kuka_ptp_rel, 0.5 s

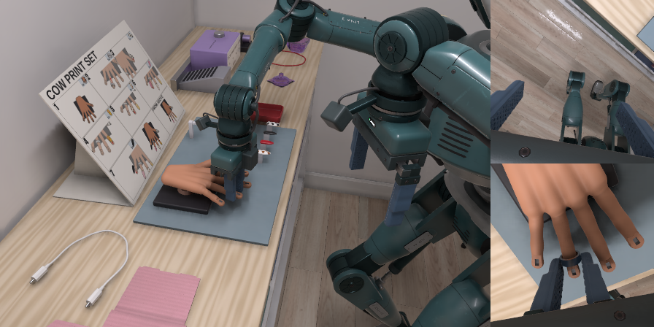R joints 105 16 -112 79 -72 76 -84, 515 -57 63, 0 0 -100, -62 -79 0, 23. L joints 127 52 -92 109 -59 107 -118, 367 219 277, 0 0 -100, 0 -100 0, 110. Torso joints 290. Base. Camera 635 644 666, -16 -78 -60, -98 19 1

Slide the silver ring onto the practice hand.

R: PTP_REL {A1 -0.14, A2 0.10, A3 0.03, A4 -0.59, A5 -0.01, A6 0.15, A7 -0.63}
R: GRIP(17.7)
